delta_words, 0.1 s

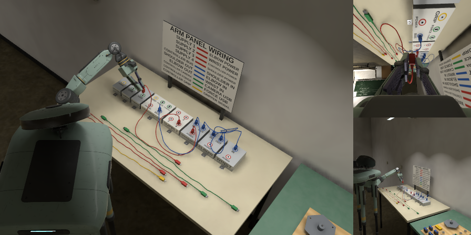R -120 1375 1450, 58 70 -42, 64 -6 77, 15. Base. Camera 1586, 4 74 67, 100 -6 0

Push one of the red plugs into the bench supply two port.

R right 57 down 1 near 16 tipnear 5 tipright 5 close 15 B500500500
